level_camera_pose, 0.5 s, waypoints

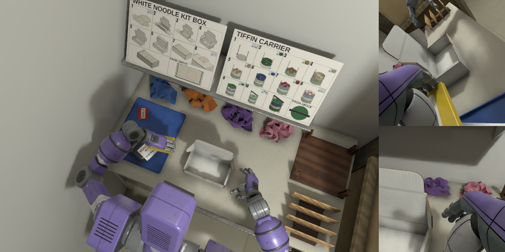R 212 1372 309, -45 86 23, 46 0 89, 96, tips 15 -10 124, 21 103 125, 4 104 125, -12 104 122. L -150 1417 488, 4 99 16, -97 0 23, 96, tips 15 19 119, 21 -112 121, 4 -111 123, -12 -110 120. Base. Camera 2332, 0 92 39, 100 1 0
R553843327455586523546500589096t500500500i500500500m500500500r500500500 L463854372504599516403500523096t500500500i500500500m500500500r500500500 B500500500

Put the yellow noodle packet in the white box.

Rt500501500 L480853347504599515403501523096t498493502i500509503m500505501r500503501
